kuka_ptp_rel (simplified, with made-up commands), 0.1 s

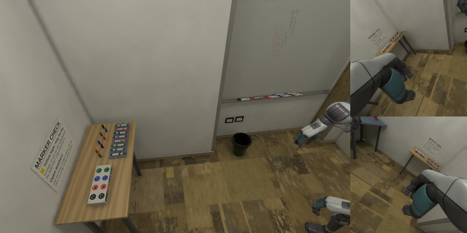R joints 37 44 -25 126 45 -89 25, 576 -197 1088, 0 -1 -100, 94 34 0, 31, tips 22 33 154, 34 83 155, 9 84 154. L joints 40 53 -30 126 50 -81 29, 576 227 1087, 1 1 -100, -94 34 -1, 40, tips 21 -28 153, 34 -88 154, 9 -88 154. Torso joints 567. Base. Camera 1144 685 2056, 19 -70 -69, -97 -22 -5

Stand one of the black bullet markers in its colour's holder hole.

R: GRIP(30.7)
L: GRIP(39.9)
SET_base({forward -1.7, left 0.3, turn_left 0.21})
